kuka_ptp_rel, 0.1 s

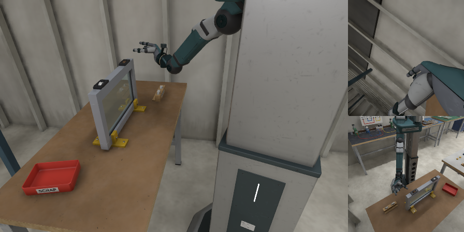R joints -70 133 3 -56 92, 277 690 1044, -30 94 16, 95 29 7, 63, tips 15 -6 124, 16 101 125, 6 43 74. Torso joints 994. Base. Camera -677 20 1343, 76 38 -53, 44 -90 -2

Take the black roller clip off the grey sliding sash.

PTP_REL {A1 0.03, A2 -0.51, A3 0.98, A4 0.30, A5 0.27}
GRIP(63.0)
